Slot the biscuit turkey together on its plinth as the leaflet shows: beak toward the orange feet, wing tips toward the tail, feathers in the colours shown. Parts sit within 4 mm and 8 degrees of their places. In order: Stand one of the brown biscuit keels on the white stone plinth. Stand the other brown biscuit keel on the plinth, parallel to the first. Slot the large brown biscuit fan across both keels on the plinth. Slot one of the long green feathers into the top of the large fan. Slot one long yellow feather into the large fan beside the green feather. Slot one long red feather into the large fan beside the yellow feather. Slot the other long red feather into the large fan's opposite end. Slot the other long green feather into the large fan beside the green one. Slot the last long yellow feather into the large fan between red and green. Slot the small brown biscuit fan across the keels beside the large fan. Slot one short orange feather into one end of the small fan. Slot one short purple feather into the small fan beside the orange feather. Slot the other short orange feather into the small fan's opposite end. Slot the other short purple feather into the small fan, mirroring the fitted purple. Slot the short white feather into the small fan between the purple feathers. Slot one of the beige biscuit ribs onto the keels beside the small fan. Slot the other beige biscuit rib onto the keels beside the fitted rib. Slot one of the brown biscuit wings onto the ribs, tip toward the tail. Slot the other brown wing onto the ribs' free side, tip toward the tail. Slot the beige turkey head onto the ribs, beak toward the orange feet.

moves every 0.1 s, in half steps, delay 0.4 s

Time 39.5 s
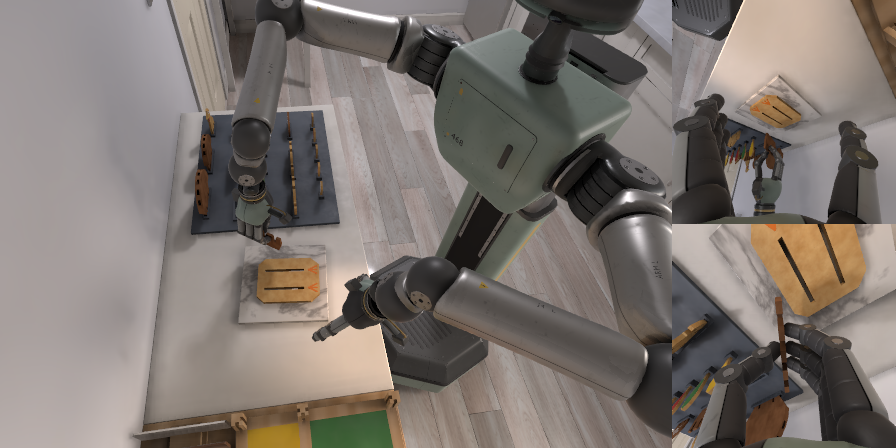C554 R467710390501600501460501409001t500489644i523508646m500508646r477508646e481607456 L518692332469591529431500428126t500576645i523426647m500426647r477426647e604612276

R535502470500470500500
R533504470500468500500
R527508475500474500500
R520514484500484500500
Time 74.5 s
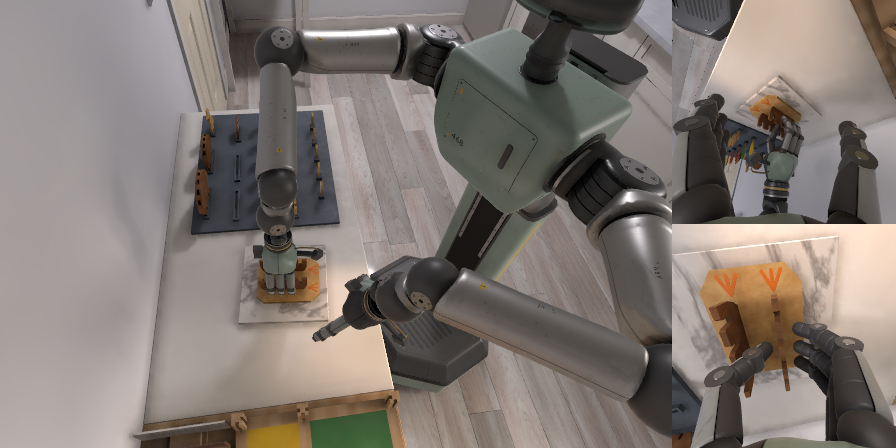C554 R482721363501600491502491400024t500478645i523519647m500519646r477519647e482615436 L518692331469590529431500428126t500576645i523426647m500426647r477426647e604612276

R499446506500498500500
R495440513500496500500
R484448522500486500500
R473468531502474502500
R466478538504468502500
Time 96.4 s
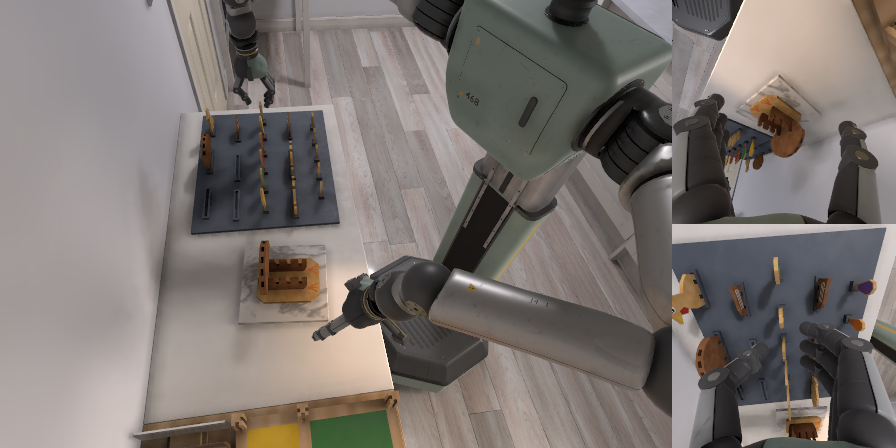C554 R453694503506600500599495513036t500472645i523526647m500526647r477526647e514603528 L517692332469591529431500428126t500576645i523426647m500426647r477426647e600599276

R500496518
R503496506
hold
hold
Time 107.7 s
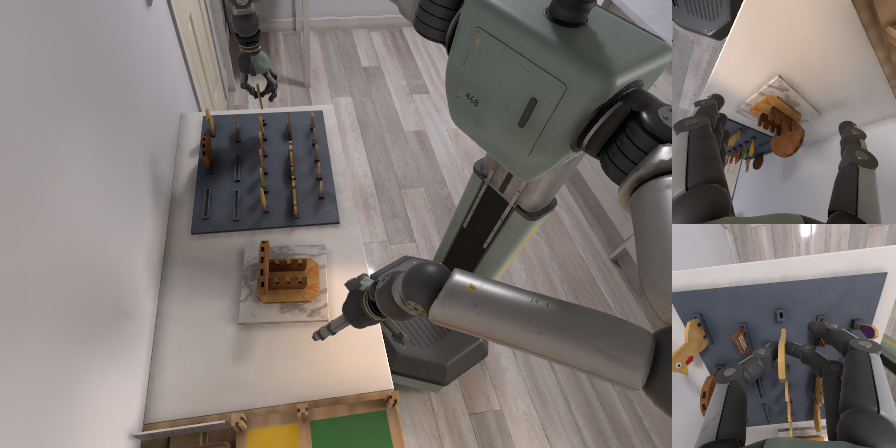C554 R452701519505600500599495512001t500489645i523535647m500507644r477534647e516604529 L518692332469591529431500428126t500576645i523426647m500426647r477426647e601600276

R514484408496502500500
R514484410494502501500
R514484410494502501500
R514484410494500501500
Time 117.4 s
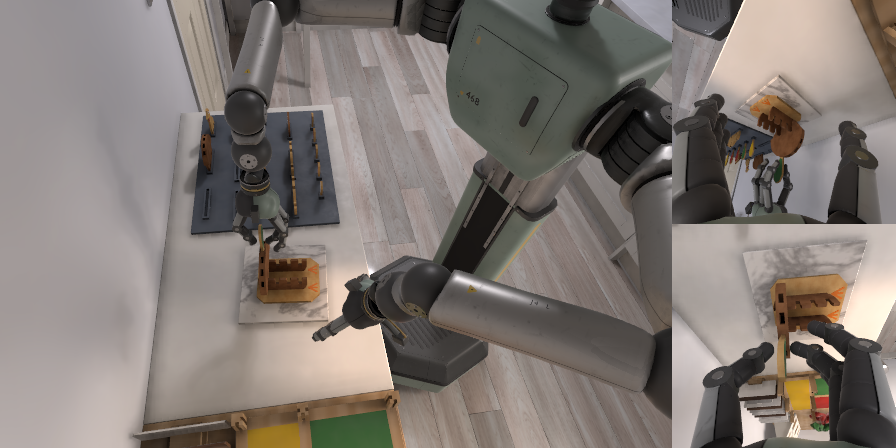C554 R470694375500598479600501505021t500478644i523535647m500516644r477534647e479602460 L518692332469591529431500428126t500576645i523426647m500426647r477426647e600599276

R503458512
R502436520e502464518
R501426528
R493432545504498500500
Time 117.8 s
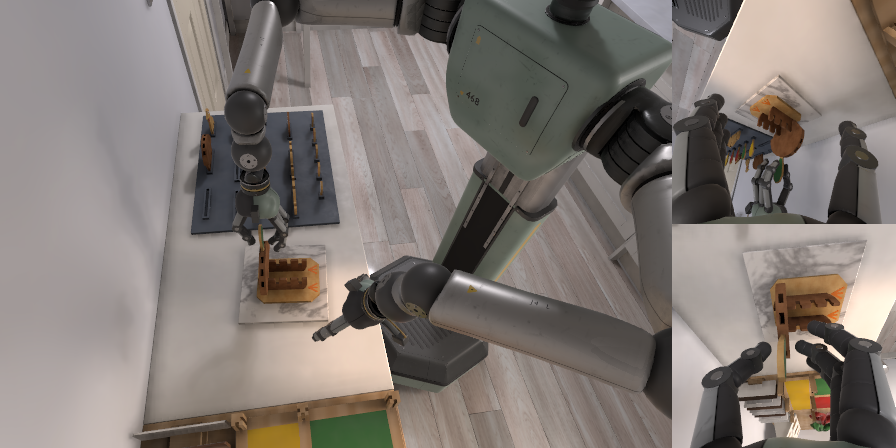C554 R471694375500598479600501505027t500476645i523535647m500521646r477534647e479602460 L518692331469591529431500428126t500576645i523426647m500426647r477426647e600599276

R483454564510496499500e507462529
R482484574512496497500e507466531
R484508576512496497500
R487526580510496497500
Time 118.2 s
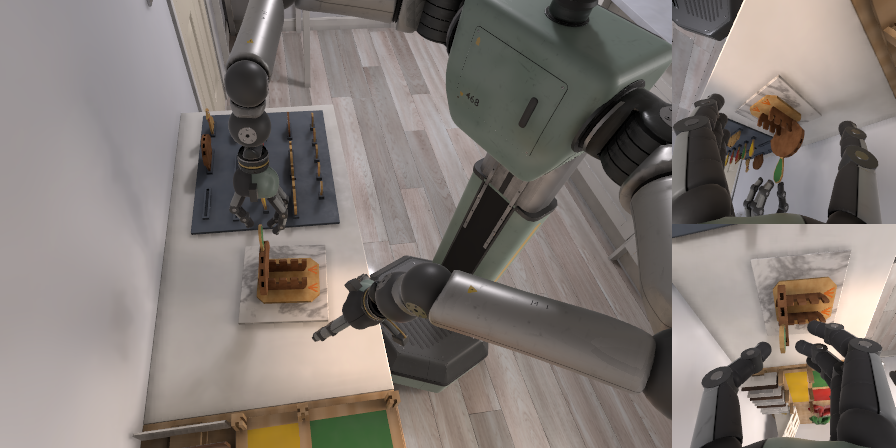C554 R470680380500598479600501505027t500476645i523535647m500521646r477534647e479595465 L518692332469590529431500428126t500576645i523426647m500426647r477426647e600599276

R491536583508496497500
R489538584508498499500
R489540584508498499500
R489536584506498499500
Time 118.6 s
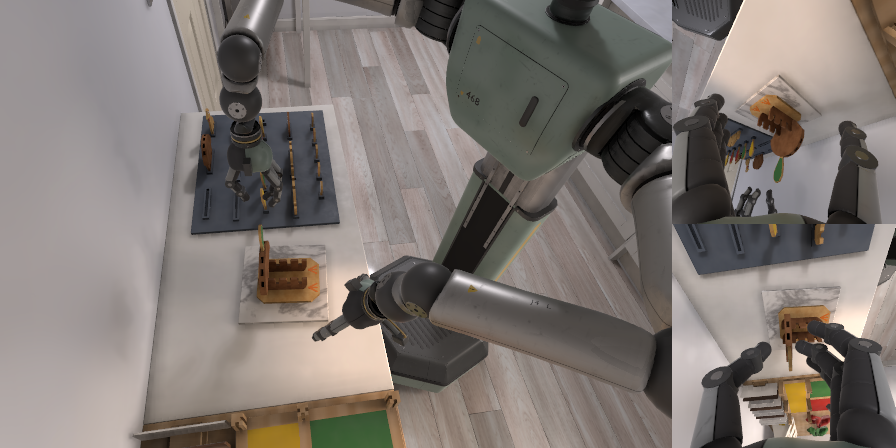C554 R467678396502599487600499509027t500476645i523535647m500521646r477534647e481589474 L518692332469591529431500428126t500576645i523426647m500426647r477426647e600599276

R487528586506498499500e517508546
R486520588
R486512590504500500500
R488510590
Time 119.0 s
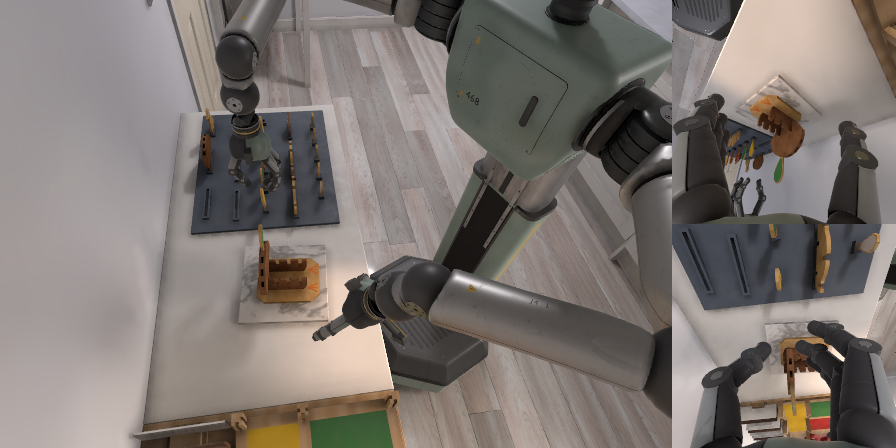C554 R464687414504600492599497510027t500476645i523535647m500521646r477534647e483593485 L518692332469591529431500428126t500576645i523426647m500426647r477426647e600599276

R488510594502498500500
R490510594502498500500
R492510593e533506547
R494510593504500500500
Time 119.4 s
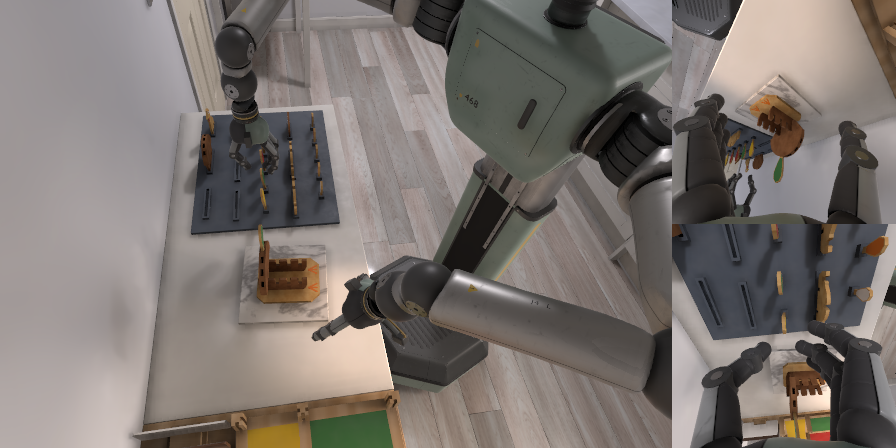C554 R461691433505600495599496511027t500476645i523535647m500521646r477534647e489595497 L517692332469590529431500428126t500576645i523426647m500426647r477426647e601600276

R494508591
R494508593504500500500
R492506591
R490506592504498500500
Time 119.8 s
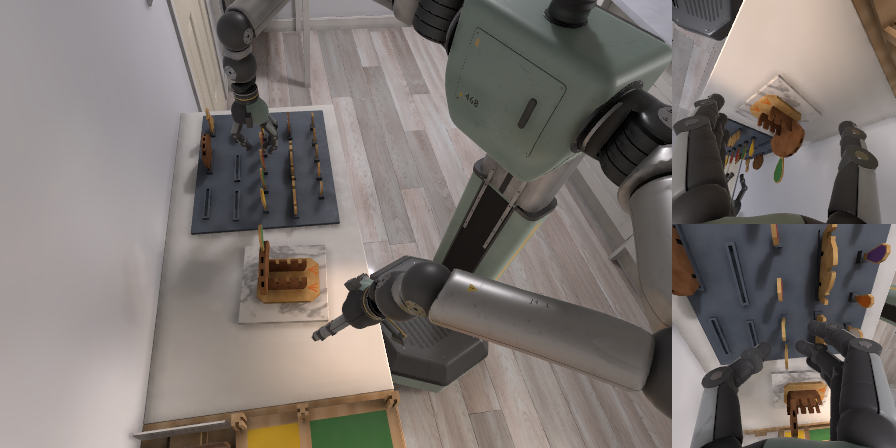C554 R459694454505600496599495512027t500476645i523535647m500521646r477534647e497598510 L517692332469591529431500428126t500576645i523426647m500426647r477426647e601600276

R490506594
R490506592
R492510589502500502500
R493522579504500502500
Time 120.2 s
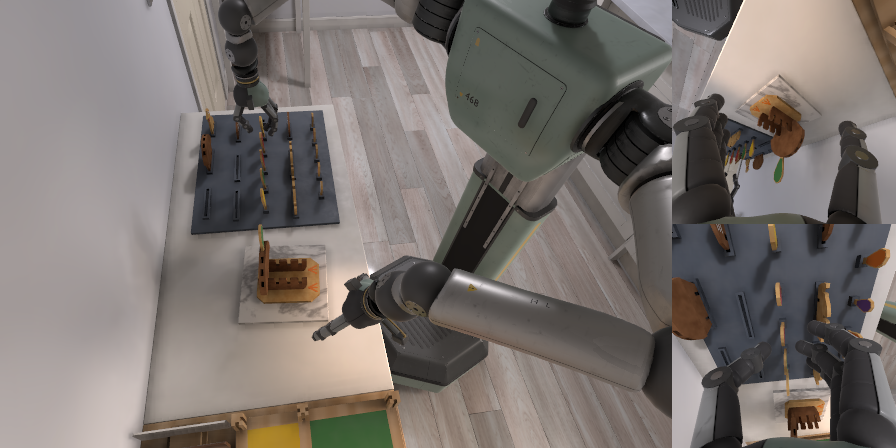C554 R457696474506600498599495512027t500476645i523535647m500521646r477534647e505600519 L517692332469591529431500428126t500576645i523426647m500426647r477426647e601600276

R495536563
R497560543
R496578523
R499574508
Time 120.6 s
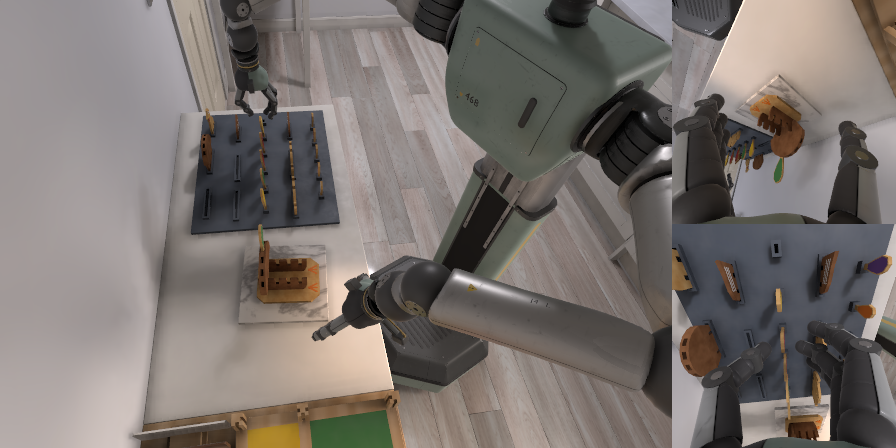C554 R454699494506600499599495513027t500476645i523535647m500521646r477534647e511603525 L517692332469591529431500428126t500576645i523426647m500426647r477426647e601600276

R502560502
R504544498
R504532498
R504516498
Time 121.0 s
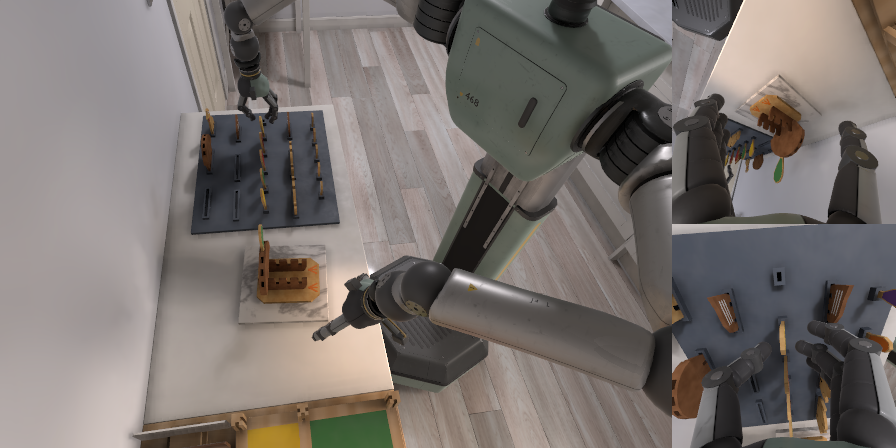C554 R453713503506600501599494513027t500476645i523535647m500521646r477534647e510604524 L517692332469591529431500428126t500576645i523426647m500426647r477426647e601600276

hold
R502496500
hold
hold
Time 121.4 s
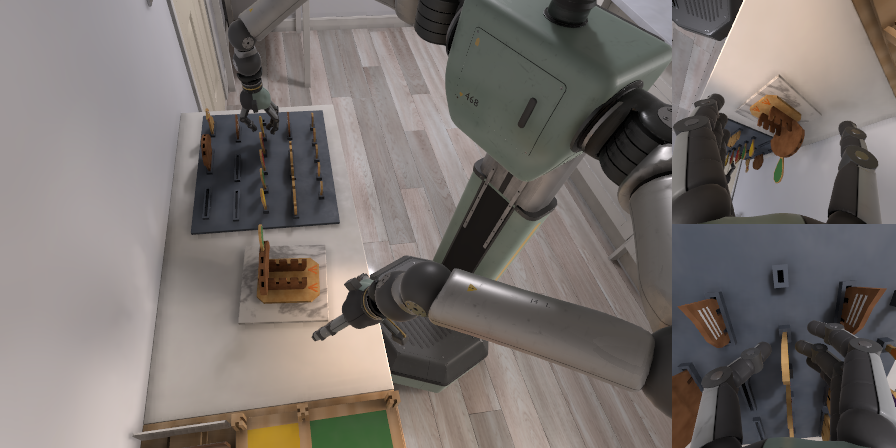C554 R453723502506600501599494513027t500476645i523535647m500521646r477534647e506606521 L517692332469591529431500428126t500576645i523426647m500426647r477426647e601600276

hold
hold
R504496498
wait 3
R504498500
R508496499
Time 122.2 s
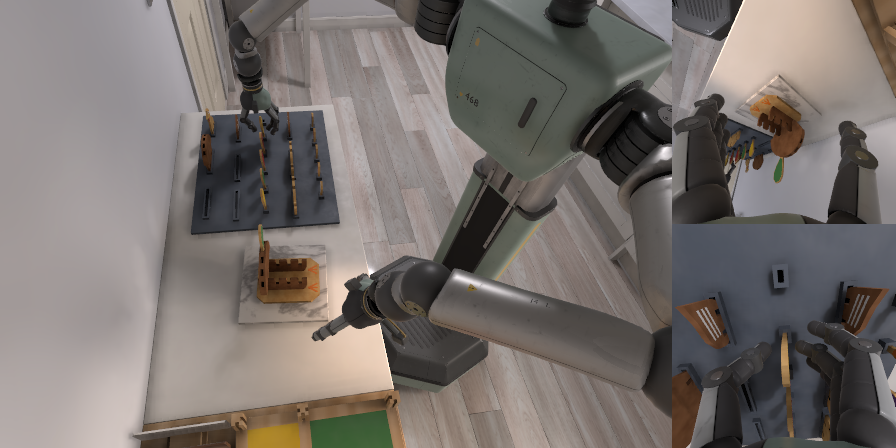C554 R453723502505600501599494513027t500476645i523535647m500521646r477534647e506606521 L517692332469591529431500428126t500576645i523426647m500426647r477426647e601600276

hold
hold
R502498500
hold
Rt500508500m500496501
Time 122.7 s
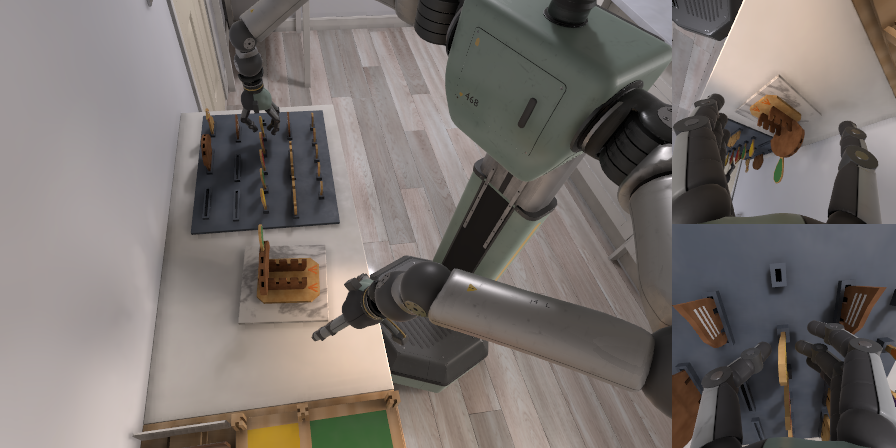C554 R454722502506600501599494513027t500476645i523535647m500521646r477534647e507606521 L517692332469591529431500428126t500576645i523426647m500426647r477426647e601600276

Rm500491497
Rt500508500m500491497
Rt500505500m500491497
Rm500492497
Rm500493497
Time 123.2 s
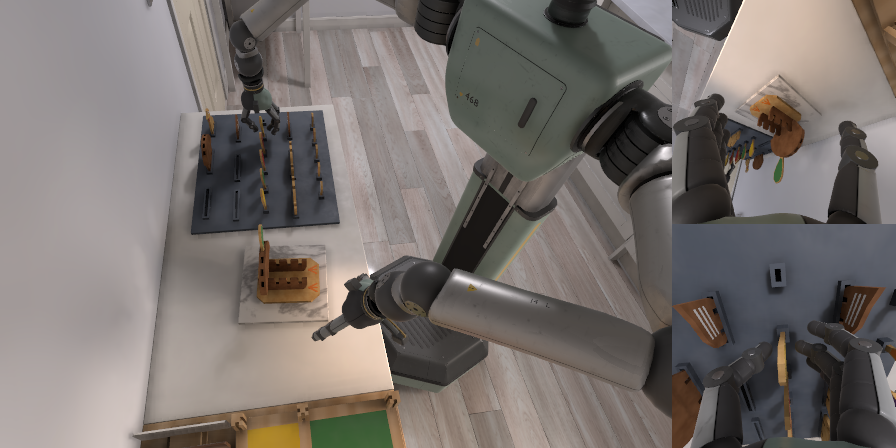C554 R454722502505600501599494513023t500479645i523535647m500519647r477534647e507606521 L517692332469591529431500428126t500576645i523426647m500426647r477426647e601600276

Rm500493497
Rm500494498
Rt500501500m500494498
Rt500502500m500494498
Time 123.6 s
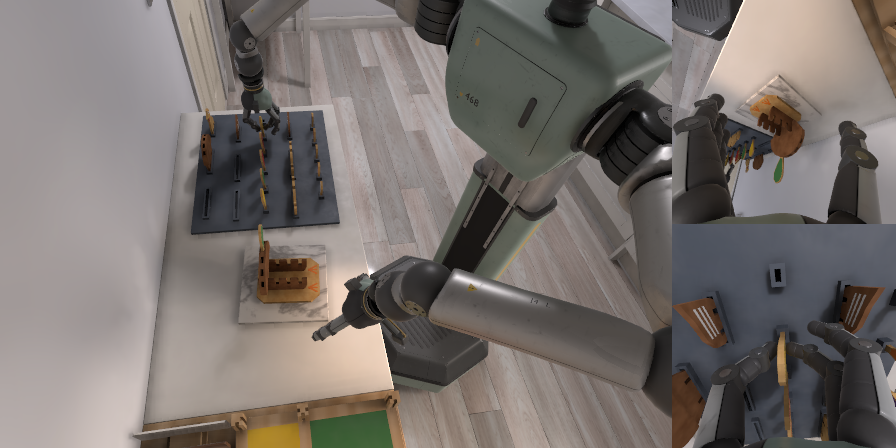C554 R454722502505600501599494513006t500485645i523535647m500508643r477534647e507606521 L517692332469591529431500428126t500576645i523426647m500426647r477426647e601600276

Rt500503499m500493497
Rt500504499m500493497
Rt500505498m500492496
R502494500
R502478500
R502458498
R504434496498500498500
R505416491496500498500
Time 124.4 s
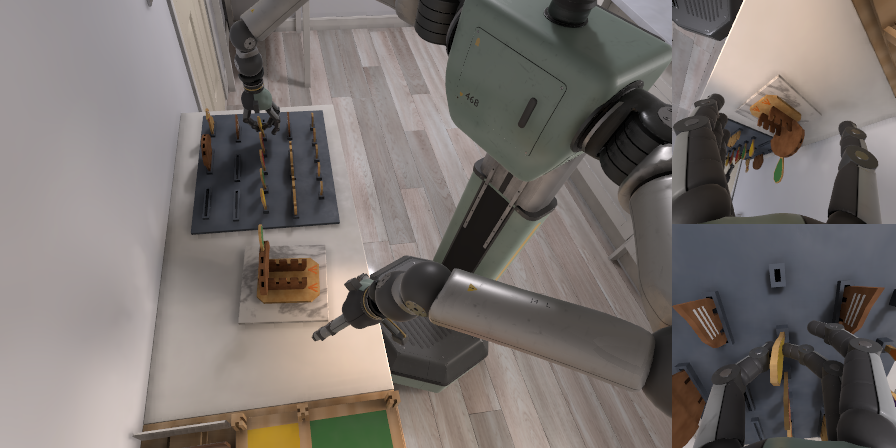C554 R454722502505600501599494513002t500485645i523535647m500504642r477534647e507606521 L517692332469591529431500428126t500576645i523426647m500426647r477426647e601600276

R505412487494500501500
R506420481492502499500
R510436461490502499500
R512458440488502499500
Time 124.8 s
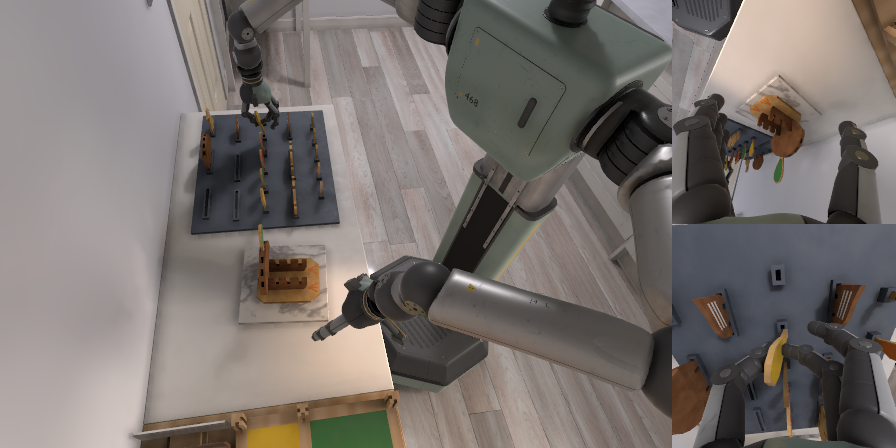C554 R454714502506600500599494513001t500485645i523535647m500503641r477534647e510605524 L517692332469591529431500428126t500576645i523426647m500426647r477426647e601600276

R514474422488502499500
R514484412486502500500
R516488410486502500500
R515490414486502500500
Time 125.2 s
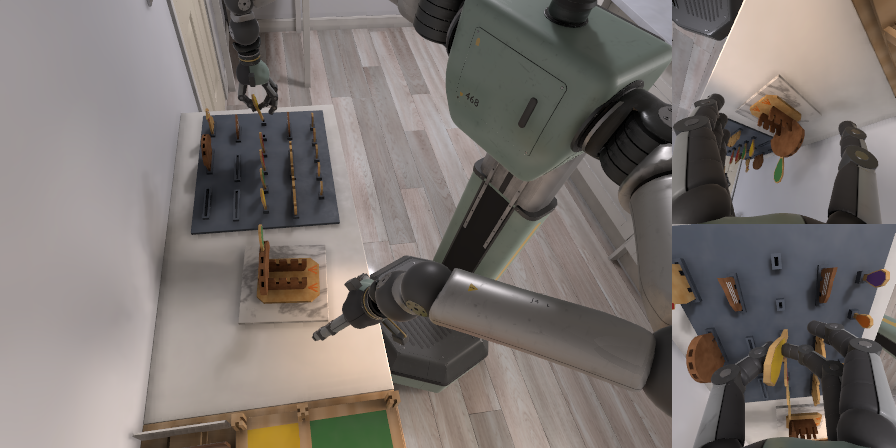C554 R455697497505600494599496512001t500485645i523535647m500503641r477534647e515604528 L518692332469591529431500428126t500576645i523426647m500426647r477426647e601600276

R513490414486502500500
R513488414486502500500
R512488412484502500500
R513488414484502502500e480492484
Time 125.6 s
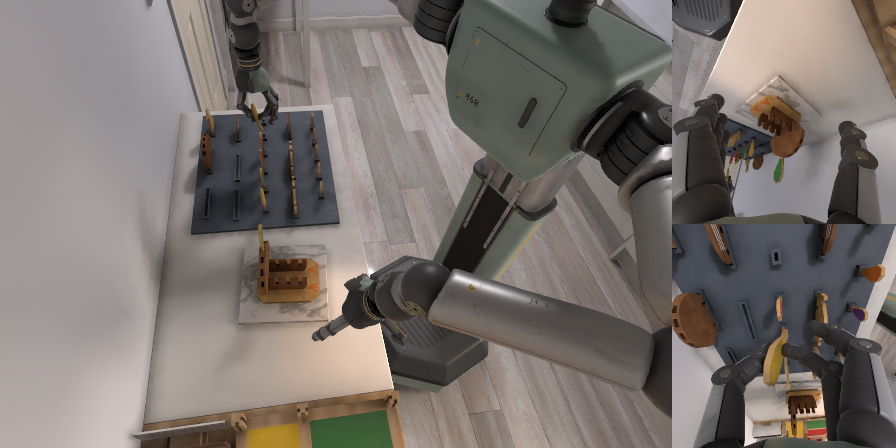C554 R457694479505599484599497511001t500485645i523535647m500503641r477534647e513603527 L517692332469591529431500428126t500576645i523426647m500426647r477426647e600600276

R517484414486502502500
R519484413486502500500
R517486414484502500500
R517488414484502500500
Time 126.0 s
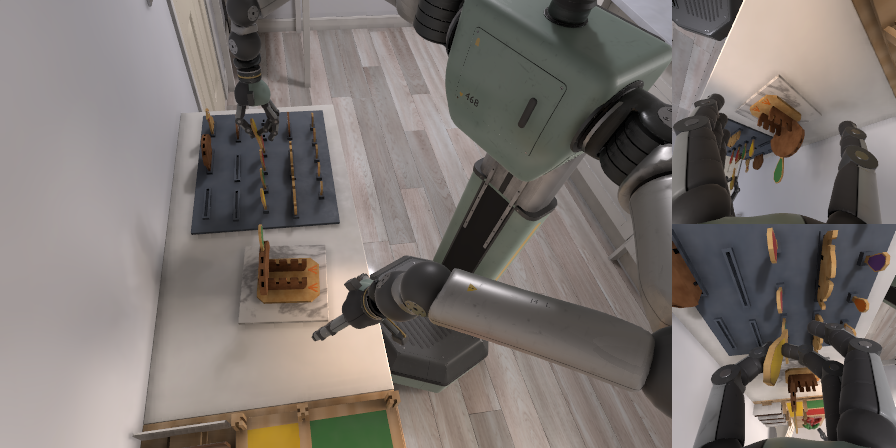C554 R459692460505596474599497510001t500485645i523535647m500503641r477534647e510602524 L517692332469591529431500428126t500576645i523426647m500426647r477426647e600600276

R515490416486502500500
R513490414486502502500
R514490412486502502500
R518492411488502501500e468486463
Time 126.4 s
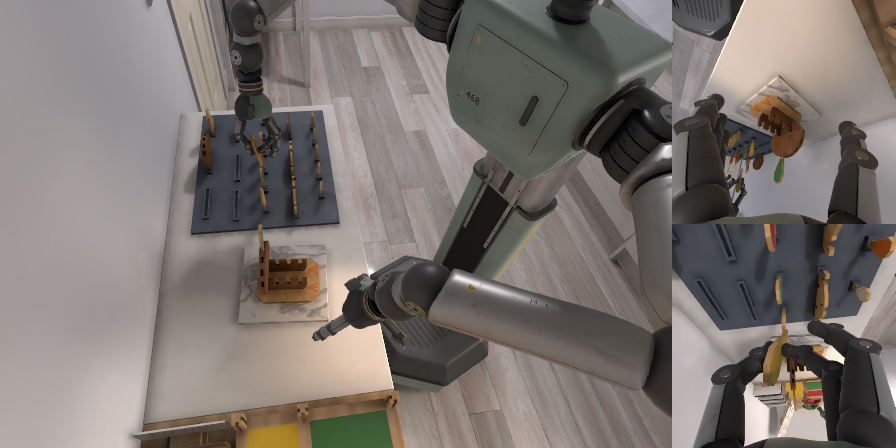C554 R461689440504593464600499508001t500485645i523535647m500503641r477534647e506601521 L518692332469591529431500428126t500576645i523426647m500426647r477426647e600599276

R523496415488502499500
R523496413488502501500
R525500417488502501500
R521500419488502501500e469502457
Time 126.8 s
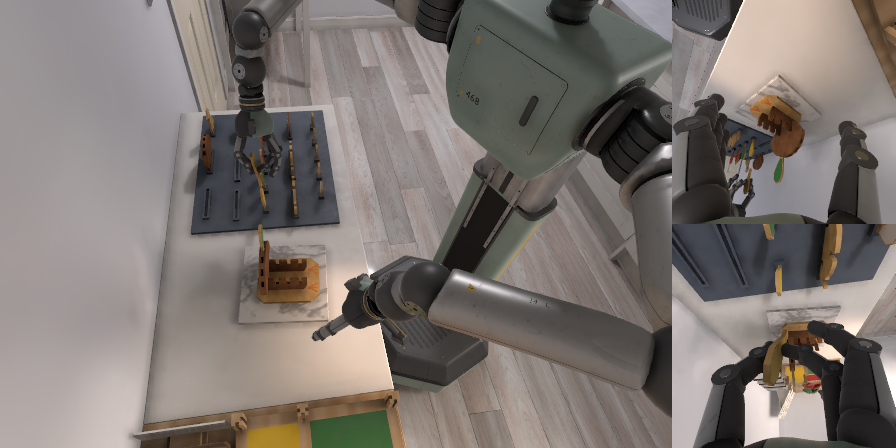C554 R464687421503589454600500507001t500485645i523535647m500503641r477534647e500602515 L517692332469591529431500428126t500576645i523426647m500426647r477426647e600599276

R517508432492502499500
R512516448494502501500
R510522465
R506520479
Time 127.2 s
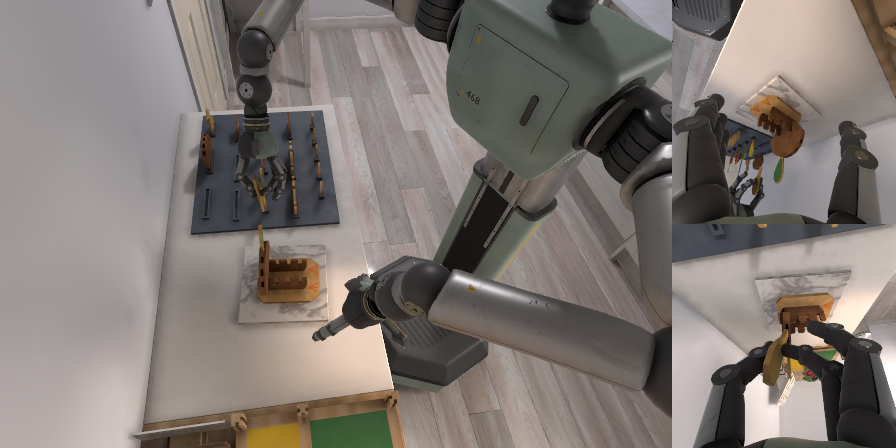C554 R468687402502585447600501506001t500485645i523535647m500503641r477534647e494601506 L518692332469591529431500428126t500576645i523426647m500426647r477426647e600599276

R503510490
hold
hold
hold
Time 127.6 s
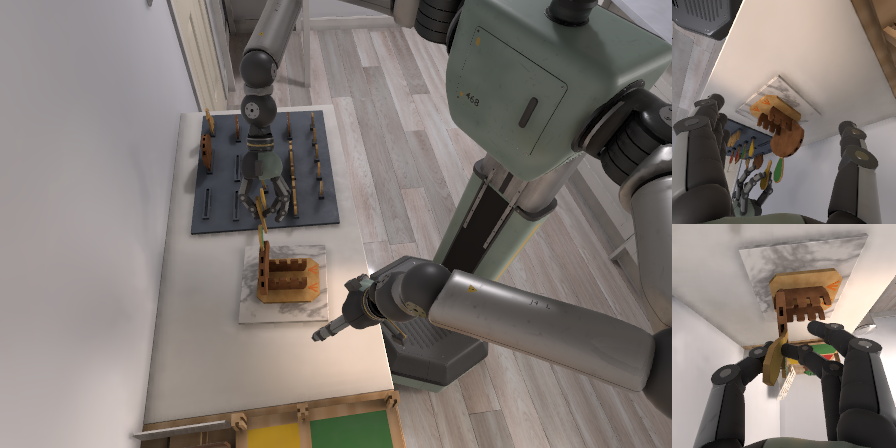C554 R470690390502582443600501504001t500485645i523535647m500503641r477534647e489602498 L517692332469591529431500428126t500576645i523426647m500426647r477426647e600599276

hold
hold
R502500502
hold
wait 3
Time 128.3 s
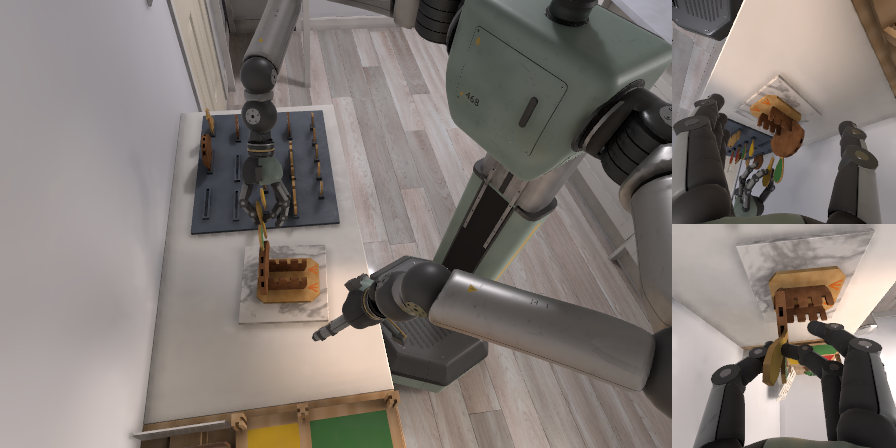C554 R470692389502582443600501504001t500485645i523535647m500503641r477534647e488603497 L518692332469591529431500428126t500576645i523426647m500426647r477426647e600599276

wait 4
R504498500499502506500
R506498497499506510500
R506498497498510514500
R506498497498510514500
R506500497498508514500
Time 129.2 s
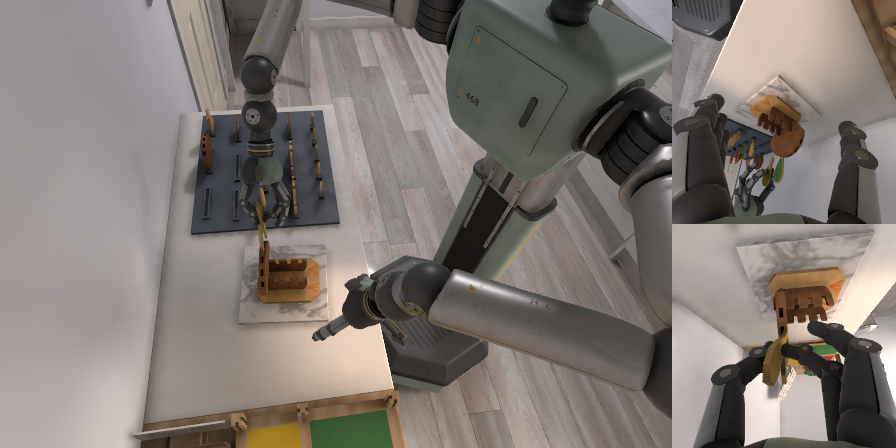C554 R470692389501582443600502504001t500485645i523535647m500503641r477534647e488603497 L517692332469591529431500428126t500576645i523426647m500426647r477426647e600599276

R504500498497508512500
R504502498499506508500
R504502498
R504502498
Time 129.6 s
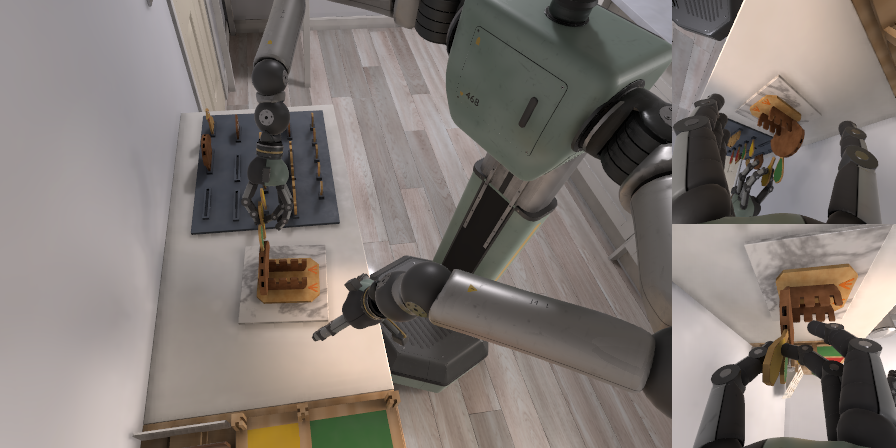C554 R471692388489581442599511498001t500485645i523535647m500503641r477534647e489604499 L518692332469591529431500428126t500576645i523426647m500426647r477426647e600599276

R504502498
R504502498
R502502500
hold
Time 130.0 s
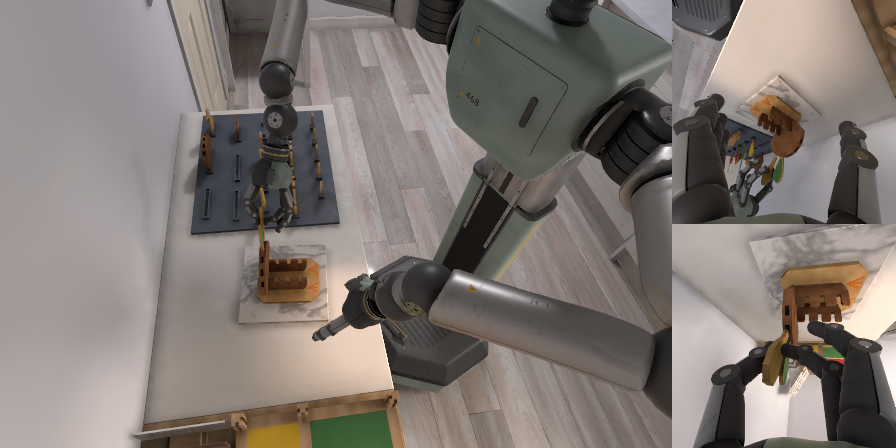C554 R471693387483580442598516494001t500485645i523535647m500503641r477534647e489605499 L517692332469591529431500428126t500576645i523426647m500426647r477426647e600599276

R502498500
hold
hold
hold
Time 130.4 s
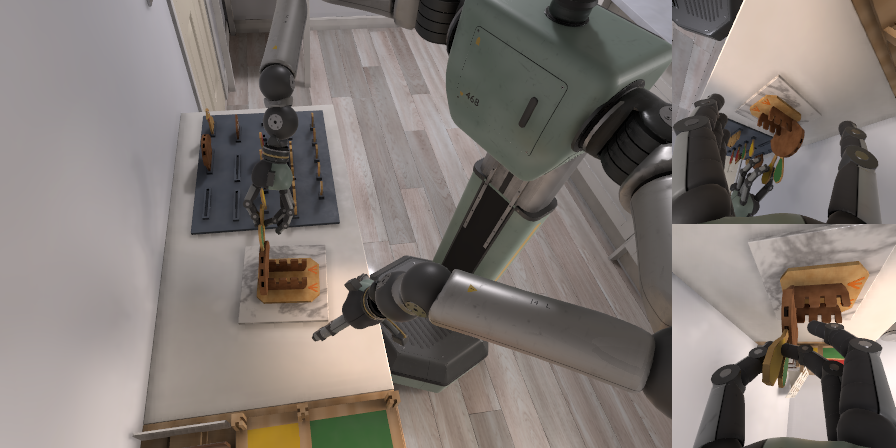C554 R471694387483580442599516494001t500485645i523535647m500503641r477534647e489605498 L518692332469591529431500428126t500576645i523426647m500426647r477426647e600599276

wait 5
R502500502
hold
hold
R502500500
R504500498
R504500498
R502500498
R502502498
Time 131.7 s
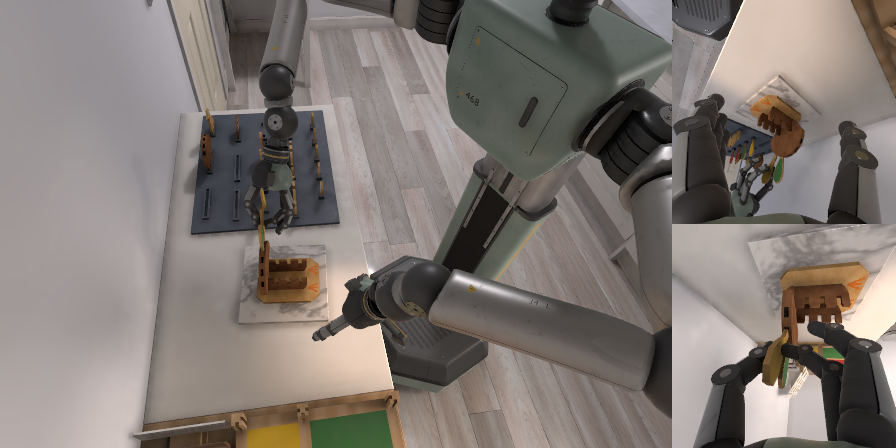C554 R471694387483580442599516494001t500485645i523535647m500503641r477534647e489606498 L518692332469591529431500428126t500576645i523426647m500426647r477426647e600599276

R504502496
R504504496
R504504496
R504506496
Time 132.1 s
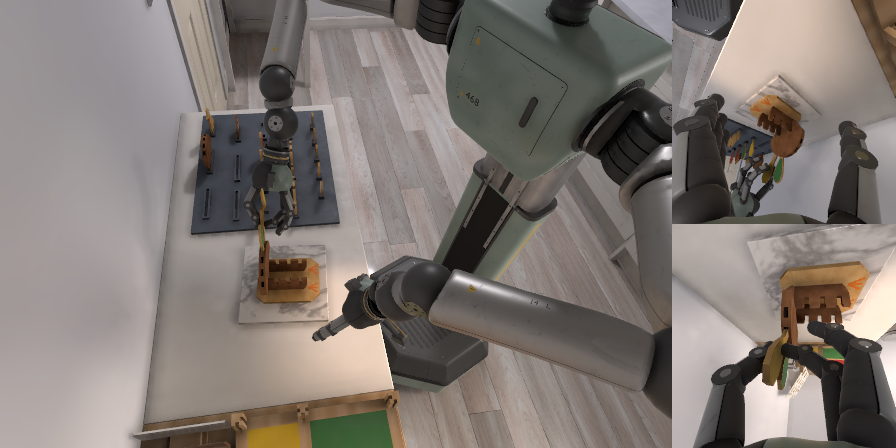C554 R471694387483580442598516494001t500485645i523535647m500503641r477534647e489606498 L518692332469591529431500428126t500576645i523426647m500426647r477426647e600599276

R504506496
R502506496
R502506496
R504506496
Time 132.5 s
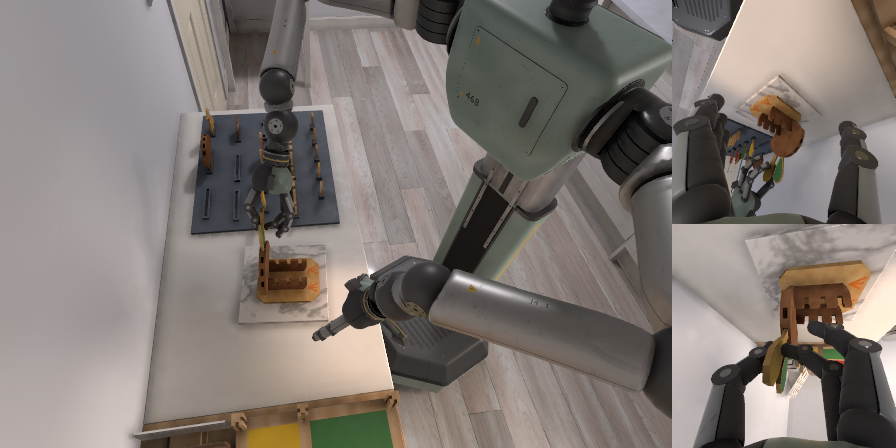C554 R471695385483580442598516494001t500485645i523535647m500503641r477534647e488606497 L518692332469591529431500428126t500576645i523426647m500426647r477426647e600599276

R504506496
R502506496
R502504498
R504502498
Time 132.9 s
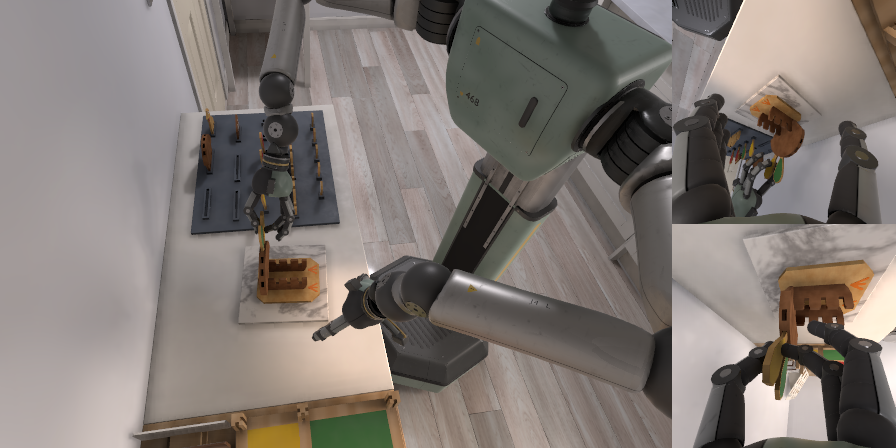C554 R471697384483580442599516494001t500485645i523535647m500503641r477534647e488607495 L518692332469591529431500428126t500576645i523426647m500426647r477426647e600599276

R504502498
hold
Rt500501500m500494498
Rt500502499
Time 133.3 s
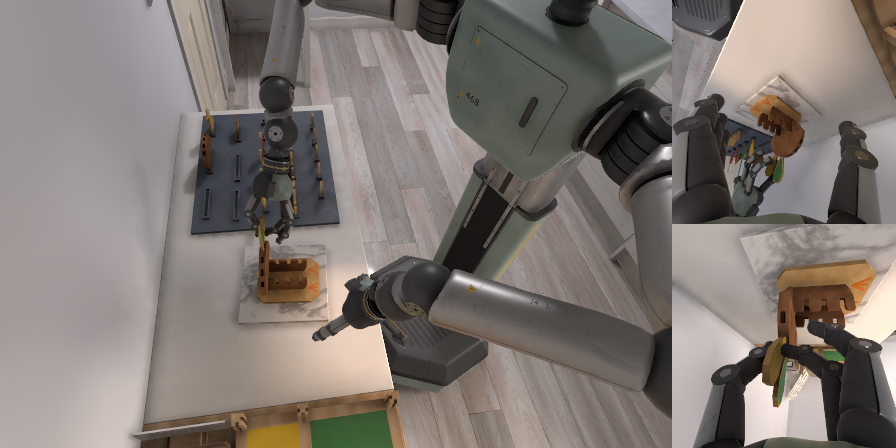C554 R471699383484580442599516494001t500485645i523535647m500503641r477534647e487608494 L518692332469591529431500428126t500576645i523426647m500426647r477426647e600599276

Rt500503499m500493497
Rt500505498m500492496
Rt500494498m500505501
Rt500496498
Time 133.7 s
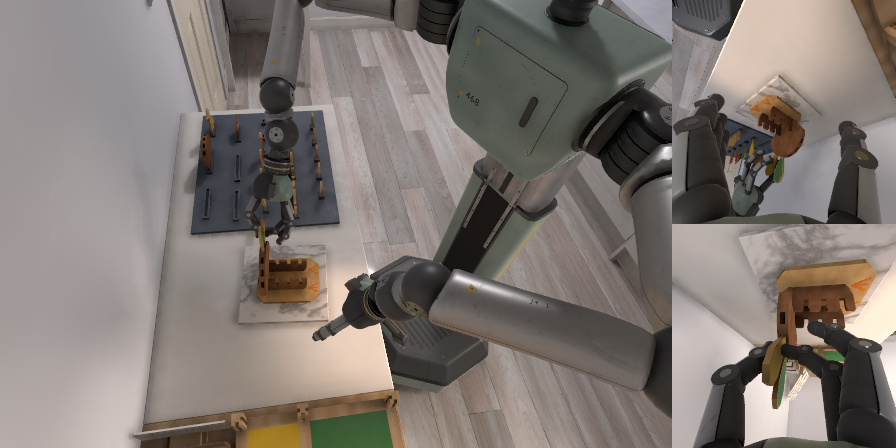C554 R471699383483580442598516494001t500484645i523535647m500503641r477534647e487608494 L518692332469591529431500428126t500576645i523426647m500426647r477426647e600599276

Rt500496498m500506502
Rt500492500m500507503
Rt500494501m500508503
Rt500497501m500508503
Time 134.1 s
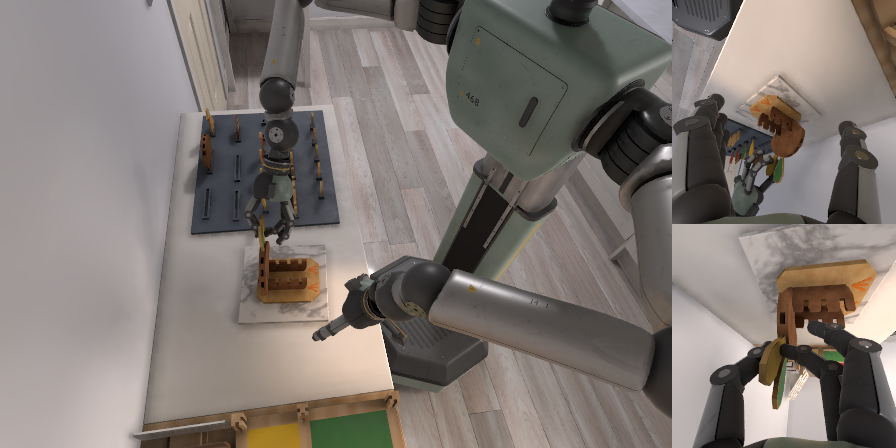C554 R471699383483580442598516494002t500482645i523535647m500502641r477534647e487608494 L518692332469591529431500428126t500576645i523426647m500426647r477426647e600599276

Rm500508502
Rm500507502
Rm500506501
hold
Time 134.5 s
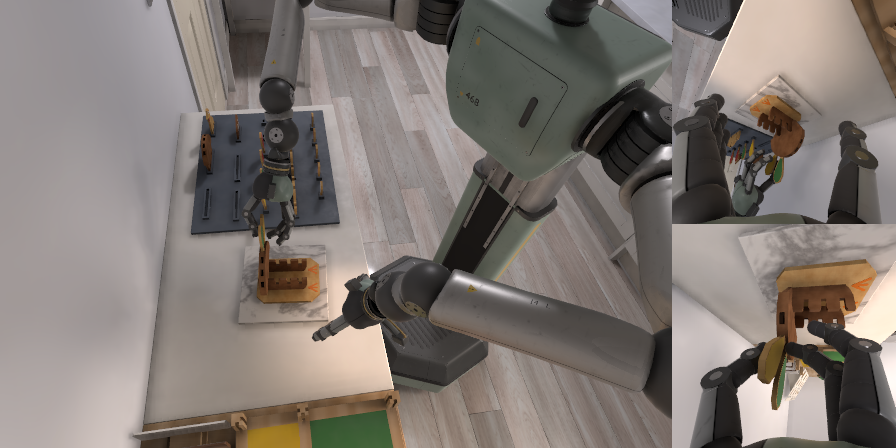C554 R472699383483580442599516494017t500475644i523535647m500510644r477534647e487608494 L518692332469591529431500428126t500576645i523426647m500426647r477426647e600599276

Rt500501500
hold
hold
R502482514e503486508
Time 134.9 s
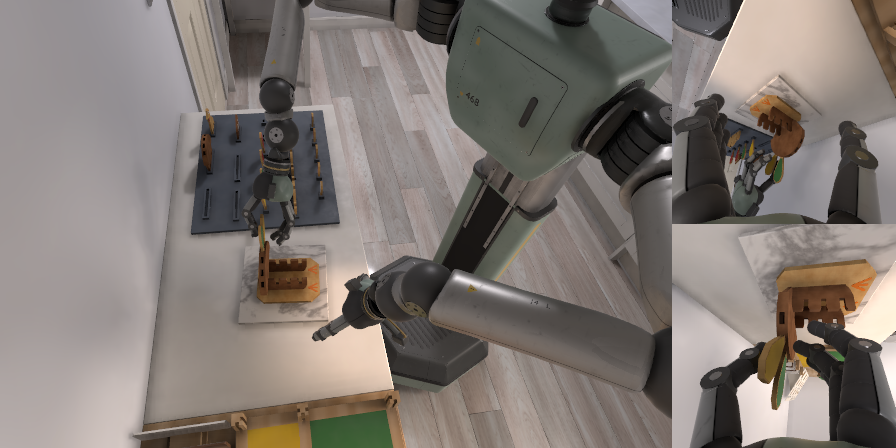C554 R472699383483580442599516494027t500475645i523535647m500519646r477534647e487608494 L518692332469591529431500428126t500576645i523426647m500426647r477426647e600599276

R499462528
R498444540
R499436548502500500500
R495452549512498499500
R493476545524496497500
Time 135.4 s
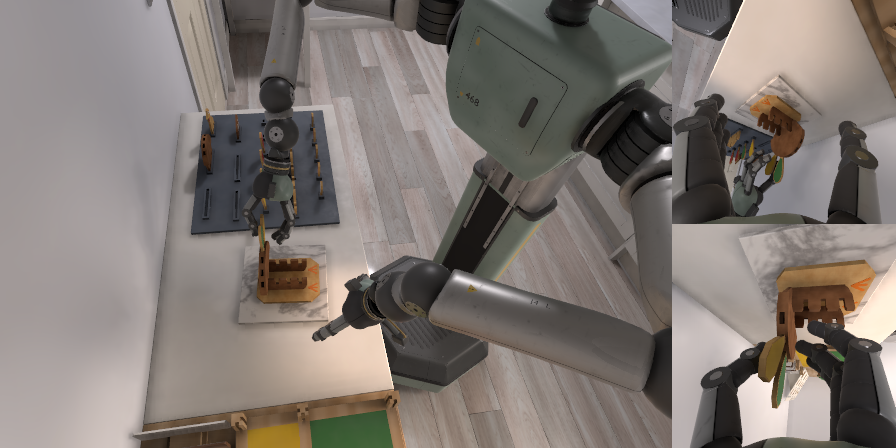C554 R471698384484580442599516494028t500476645i523535647m500521646r477534647e487607495 L517692332469591529431500428126t500576645i523426647m500426647r477426647e600599276

R490494541530496497500
R488502538532498497500
R488502540534498496500
R490502539534498496500
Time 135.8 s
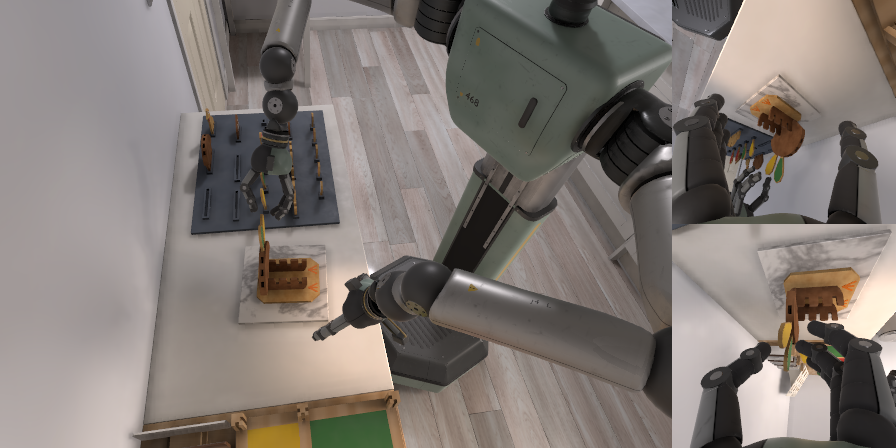C554 R471687394484582445599516495028t500476645i523535647m500521646r477534647e492602504 L518692332469591529431500428126t500576645i523426647m500426647r477426647e601599276

R490502541534498496500e476474448
R490502541534496496500
R488502540534496496500
R491504543534498496500
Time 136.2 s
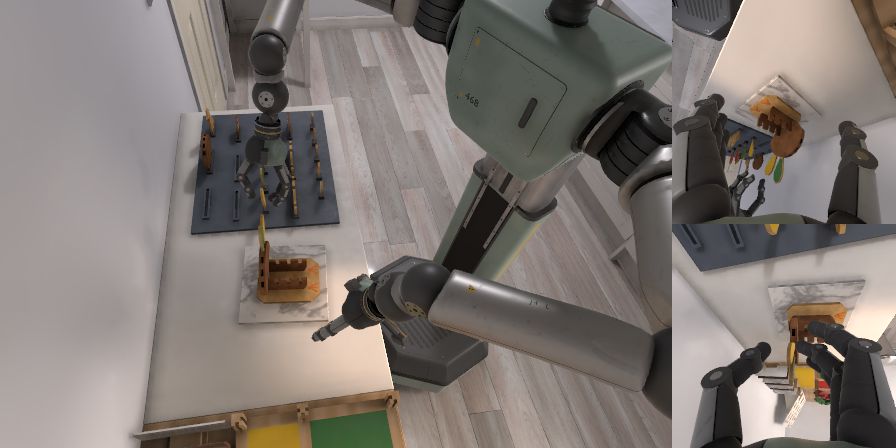C554 R468687403488592464599514501028t500476645i523535647m500521646r477534647e490598500 L517692332469591529431500428126t500576645i523426647m500426647r477426647e600599276

R491504547532498497500
R494506553528498497500e492478463
R494510569522498500500e501476488
R495510581518498500500
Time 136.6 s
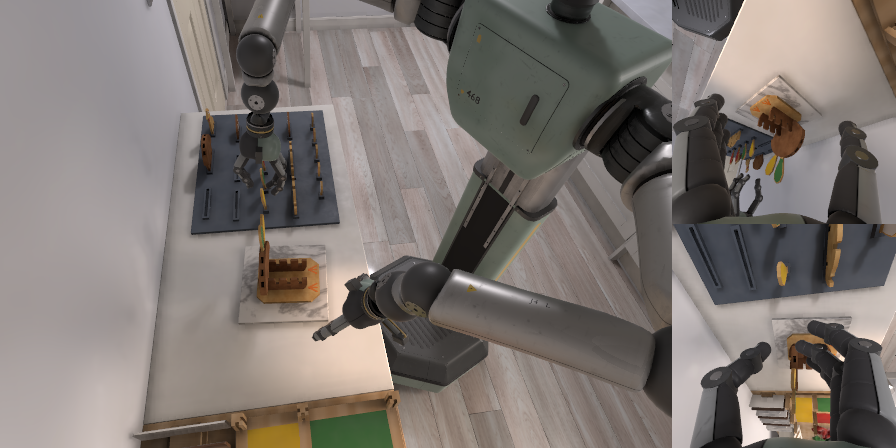C554 R466688413491599487599510506028t500476645i523535647m500521646r477534647e485593491 L518692332469591529431500428126t500576645i523426647m500426647r477426647e600599276

R494512591514498498500
R490516594514498498500
R490516594514500498500
R490514592514500498500
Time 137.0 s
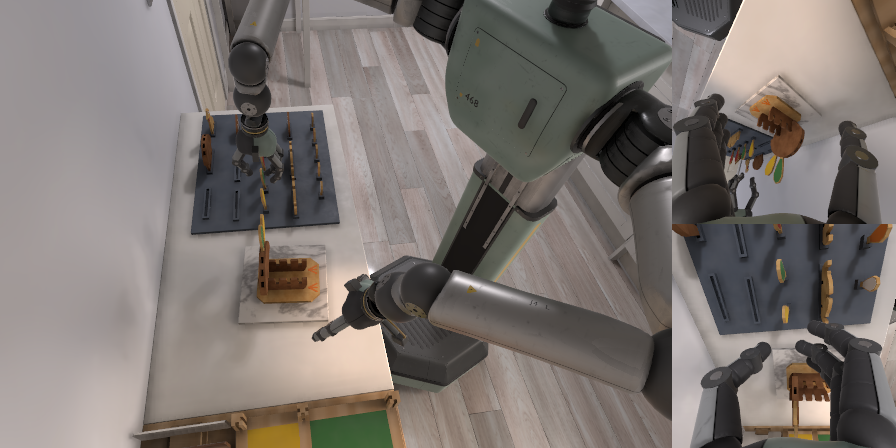C554 R464690425494600507599506510028t500476645i523535647m500521646r477534647e484589486 L517692331469591529431500428126t500576645i523426647m500426647r477426647e601600276

R490514594514498498500e516506532
R488514594514498498500
R490512594514498500500
R492512591514500500500
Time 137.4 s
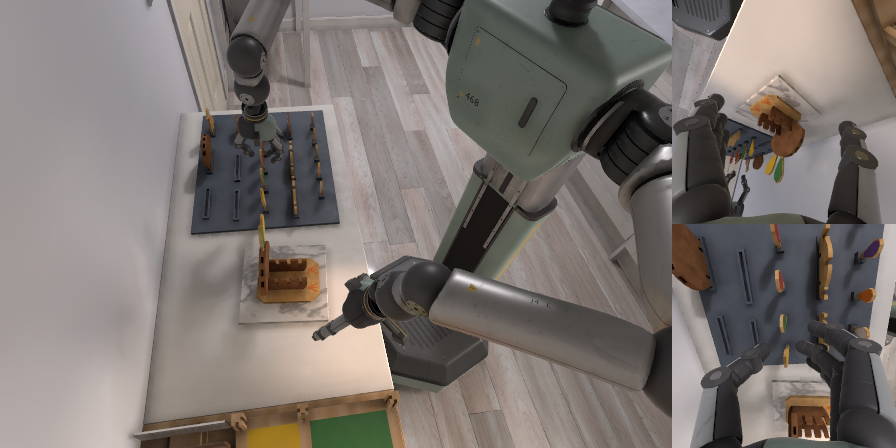C554 R462693446495598517599503511028t500476645i523535647m500521646r477534647e488591495 L517692332469591529431500428126t500576645i523426647m500426647r477426647e601599276

R493522583512500499500
R496540573510500499500
R499562546
R499578524
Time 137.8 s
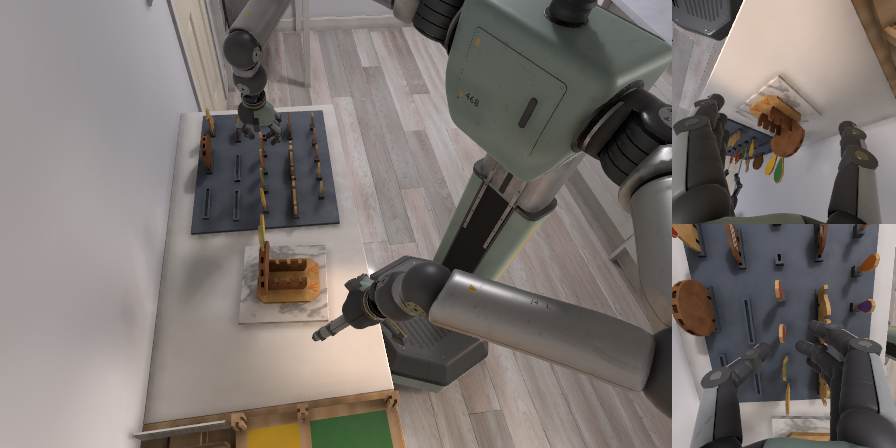C554 R459696466496596527599501513028t500476645i523535647m500521646r477534647e492594503 L517692332469591529431500428126t500576645i523426647m500426647r477426647e601599276

R499576508502498502500e483532476 Le498500498
R498564502e488538479
R500546500
R502532500
